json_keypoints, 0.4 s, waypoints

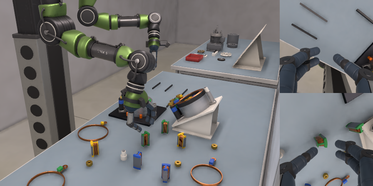R 435 -273 892, 21 27 -94, 57 75 34, 34, tips 0 -26 145, 12 25 146, -12 25 146. L 362 258 951, 0 0 -100, 22 -98 0, 26, tips 0 22 146, 12 -21 147, -12 -21 147. Base. Camera 623 -1099 1365, -22 90 -38, 97 24 0
{"right": {"points": [410.1, -305.8, 1004.8, 419.8, -292.9, 882.9, 450.4, -252.7, 901.5], "thumb": [0.0, -25.8, 145.3], "index": [11.5, 25.2, 146.0], "middle": [-11.5, 25.1, 146.0]}, "left": {"points": [362.3, 258.6, 1071.4, 367.2, 235.9, 951.4, 357.3, 280.6, 951.3], "thumb": [0.0, 22.1, 145.5], "index": [11.5, -20.8, 146.7], "middle": [-11.5, -20.6, 146.6]}, "base": [0.0, 0.0, 0.000]}

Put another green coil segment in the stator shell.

{"right": {"points": [411.3, -306.4, 959.5, 421.5, -293.7, 837.6, 452.0, -253.4, 856.2], "index": [11.5, 25.3, 146.0], "middle": [-11.5, 25.2, 145.9]}, "left": {"points": [362.5, 258.7, 1071.3, 367.4, 236.0, 951.3, 357.4, 280.6, 951.2], "index": [11.5, -20.9, 147.1], "middle": [-11.5, -20.7, 147.2]}, "base": [0.1, 0.1, 0.000]}
